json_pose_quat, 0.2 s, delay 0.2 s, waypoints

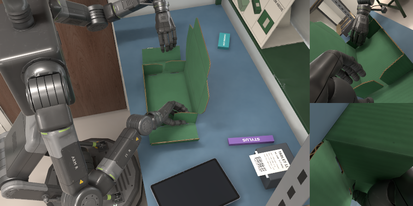R 430 -193 20, 77 -29 -57, 37 93 3, 0, tips 16 38 123, 22 50 124, 5 51 124, -12 51 122, -27 52 110. L 472 130 116, 0 -23 -97, 22 95 -22, 40, tips 15 -19 125, 21 -75 126, 4 -74 125, -12 -75 122, -27 -77 109. Base. Camera 127 -851 1036, 18 60 -78, 94 -33 -4
{"right": {"position": [0.430, -0.193, 0.020], "rotation": [0.456, 0.174, 0.870, -0.074], "gripper": 0.000, "thumb": [0.016, 0.038, 0.123], "index": [0.022, 0.050, 0.124], "middle": [0.005, 0.051, 0.124], "ring": [-0.012, 0.051, 0.122], "little": [-0.027, 0.052, 0.110]}, "left": {"position": [0.472, 0.130, 0.116], "rotation": [0.015, 0.109, 0.987, -0.113], "gripper": 0.040, "thumb": [0.015, -0.019, 0.125], "index": [0.021, -0.075, 0.126], "middle": [0.004, -0.074, 0.125], "ring": [-0.012, -0.075, 0.122], "little": [-0.027, -0.077, 0.109]}, "base": [0.000, 0.000, 0.000]}

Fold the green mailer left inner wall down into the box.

{"right": {"position": [0.431, -0.195, 0.012], "rotation": [0.455, 0.177, 0.869, -0.077], "thumb": [0.020, 0.066, 0.108], "index": [0.019, 0.034, 0.116], "middle": [0.005, 0.044, 0.120], "ring": [-0.011, 0.046, 0.119], "little": [-0.026, 0.049, 0.108]}, "left": {"position": [0.472, 0.189, 0.073], "rotation": [-0.011, 0.116, 0.980, -0.162], "gripper": 0.036, "thumb": [0.015, -0.022, 0.124], "index": [0.021, -0.072, 0.126], "middle": [0.004, -0.073, 0.125], "ring": [-0.013, -0.073, 0.122], "little": [-0.027, -0.076, 0.109]}}
